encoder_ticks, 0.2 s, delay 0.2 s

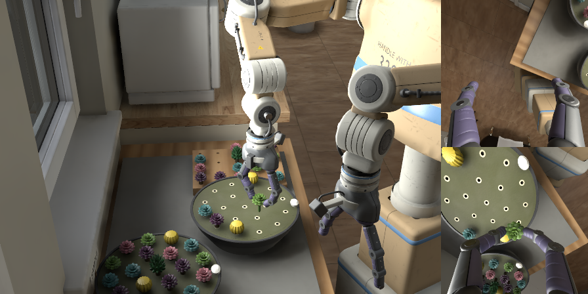R joints 94 8 -111 88 -70 4 60, 385 -118 175, 0 0 -100, -35 94 0, 26, tips 0 -21 145, 0 21 146. L joints 118 24 -121 96 -69 23 -111, 419 234 299, 0 0 -100, 0 -100 0, 126, tips 0 75 146, 0 -74 147. Torso joints 630. Base. Camera 956 805 982, -39 -76 -53, -88 47 -2
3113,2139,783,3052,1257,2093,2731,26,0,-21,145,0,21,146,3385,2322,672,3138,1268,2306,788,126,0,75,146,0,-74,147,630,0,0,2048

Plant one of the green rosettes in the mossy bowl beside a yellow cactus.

3072,2086,762,2957,1283,2085,2695,11,0,3,134,0,-15,128,3386,2323,673,3138,1267,2307,788,126,0,75,146,0,-74,147,629,0,0,2048
